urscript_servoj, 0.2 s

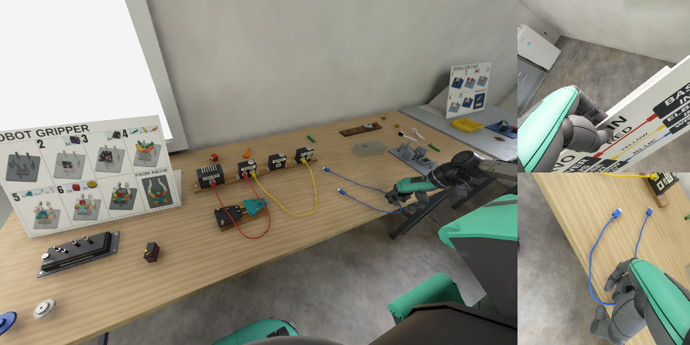R joints 82 102 -109 74 126 -52 -73, 262 -649 18, -24 -12 -96, 85 46 -27, 13, tips 17 27 106, 17 67 108, 6 44 74, -10 41 66, -22 39 59. L joints 97 140 -56 112 86 -101 32, 104 623 380, -7 -14 -99, -45 -88 15, 0, tips 14 -38 125, 20 -51 126, 4 -51 125, -13 -50 122, -27 -53 109. Torso joints 293. Base. Camera 112 -32 532, 66 -29 -69, -38 -93 3
servoj([1.4234, 1.7797, -1.9093, 1.3002, 2.1989, -0.9062, -1.2674]) # right
rq_move(220) # right
set_thumb([0.017, 0.027, 0.106]) # right
set_index([0.017, 0.067, 0.108]) # right
set_middle([0.006, 0.044, 0.074]) # right
set_ring([-0.010, 0.041, 0.066]) # right
set_little([-0.022, 0.039, 0.059]) # right
servoj([1.6925, 2.4416, -0.9709, 1.9602, 1.4967, -1.7552, 0.5581]) # left
rq_move(255) # left
set_thumb([0.014, -0.038, 0.125]) # left
set_index([0.020, -0.051, 0.126]) # left
set_middle([0.004, -0.051, 0.125]) # left
set_ring([-0.013, -0.050, 0.122]) # left
set_little([-0.027, -0.053, 0.109]) # left
set_torso([0.293])
set_base([0.000, 0.000, 0.0000])

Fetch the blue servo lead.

servoj([1.4234, 1.7787, -1.9103, 1.2983, 2.2007, -0.9062, -1.2690]) # right
set_ring([-0.010, 0.040, 0.066]) # right
set_little([-0.021, 0.039, 0.059]) # right
servoj([1.6911, 2.4405, -0.9676, 1.9595, 1.4977, -1.7574, 0.5586]) # left
set_thumb([0.015, -0.058, 0.117]) # left
set_index([0.020, -0.036, 0.119]) # left
set_middle([0.004, -0.049, 0.123]) # left
set_ring([-0.012, -0.048, 0.121]) # left
set_base([0.000, 0.000, -0.0006])
